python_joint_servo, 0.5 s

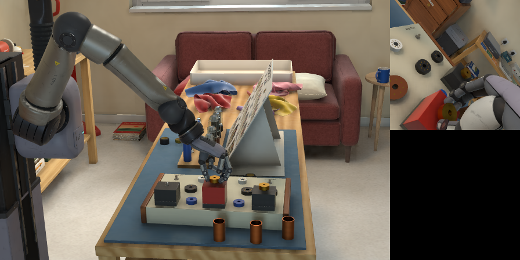R joints 155 15 6 116 -81 -14 72, 518 -165 125, 0 -1 -100, 100 -3 0, 19, tips 11 23 104, 21 54 105, 5 56 105, -9 35 48. Torso joints 730. Base. Camera 663 -1568 718, -13 94 -31, 99 13 -3
arm.servo_j([2.711, 0.255, 0.108, 2.019, -1.409, -0.245, 1.252])
arm.gripper.move(0.019)
arm.move_thumb(0.011, 0.023, 0.104)
arm.move_index(0.021, 0.054, 0.105)
arm.move_middle(0.005, 0.056, 0.105)
arm.move_ring(-0.009, 0.035, 0.048)
torso.move(0.730)
base.move(0.000, 0.000, 0.000)

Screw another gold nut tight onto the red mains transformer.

arm.servo_j([2.585, -0.108, 0.161, 1.781, -0.899, -0.851, 1.970])
arm.gripper.move(0.005)
arm.move_thumb(0.014, 0.036, 0.100)
arm.move_index(0.019, 0.047, 0.104)
arm.move_middle(0.005, 0.049, 0.103)
arm.move_ring(-0.009, 0.035, 0.047)
torso.move(0.732)
